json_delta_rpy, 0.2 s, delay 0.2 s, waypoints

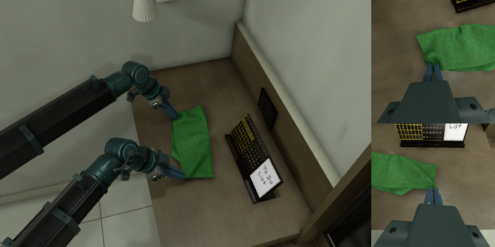R 703 -291 837, 42 -44 -79, -75 -66 -4, 2. L 908 -147 815, 26 -39 -88, -83 -56 0, 4. Camera 309 -543 1706, 52 31 -80, 50 -86 0

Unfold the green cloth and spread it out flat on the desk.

{"right": {"position": {"x": 0.8, "y": -0.1, "z": 0.7}, "rotation": {"roll": -0.4, "pitch": -0.5, "yaw": -0.1}, "grip": 0.00}, "left": {"position": {"x": 0.3, "y": 0.0, "z": -0.3}, "rotation": {"roll": -0.2, "pitch": -0.1, "yaw": 0.0}, "grip": 0.45}}
